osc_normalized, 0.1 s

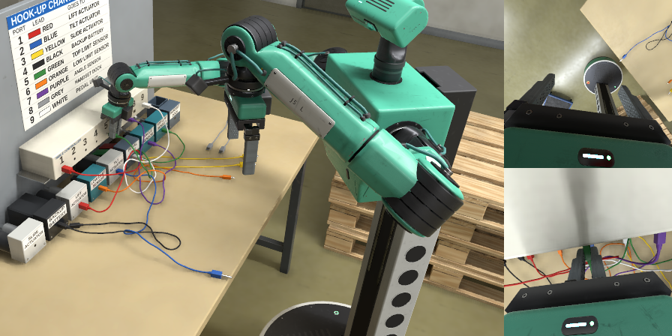R 702 -475 982, 16 -10 -98, -60 -80 -1, 11. L 504 319 1404, 0 0 -100, 0 -100 0, 110. Base. Camera 753 1182 1968, -25 -79 -56, -96 25 8

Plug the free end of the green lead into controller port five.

[0.013, -0.009, 0.000, 0.000, 0.000, 0.000, 1.00, 0.000, 0.000, 0.000, 0.000, 0.000, 0.000, -1.00, 0.000, 0.000, 0.000]
